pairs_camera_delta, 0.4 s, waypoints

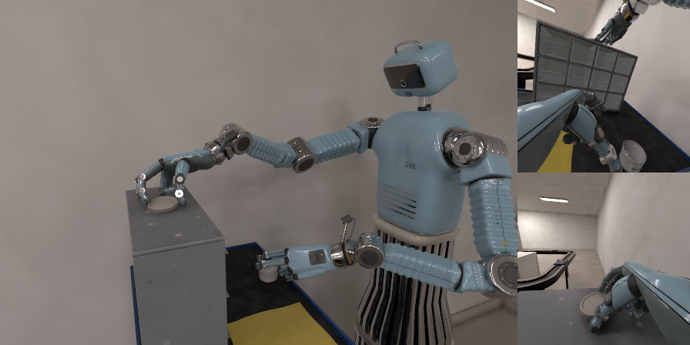R -221 61 752, -2 91 -40, -99 -7 -10, 61, tips 16 45 128, 25 122 127, 7 123 128, -10 65 58, -22 63 51. L 66 249 909, -26 40 88, 96 -1 29, 108, tips 16 -25 127, 26 -155 127, 7 -155 127, -9 -63 71, -20 -61 63. Camera 564, 0 -97 -23

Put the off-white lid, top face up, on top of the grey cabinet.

R: position x=-1 y=+1 z=+1 rotation rx=-0.1 ry=+0.2 rz=+0.3 grip=-15 thumb thumb_x=+0 thumb_y=+8 thumb_z=+1 index index_x=+0 index_y=-4 index_z=+0 middle middle_x=+0 middle_y=-10 middle_z=-2 ring ring_x=-1 ring_y=+0 ring_z=+1 little little_x=+1 little_y=+0 little_z=+0 | L: position x=+0 y=+0 z=+1 rotation rx=+0.2 ry=+0.0 rz=-0.2 thumb thumb_x=+0 thumb_y=+3 thumb_z=+0 index index_x=+0 index_y=+0 index_z=+0 middle middle_x=+0 middle_y=-1 middle_z=+0 ring ring_x=+0 ring_y=+0 ring_z=+0 little little_x=+1 little_y=+0 little_z=-1
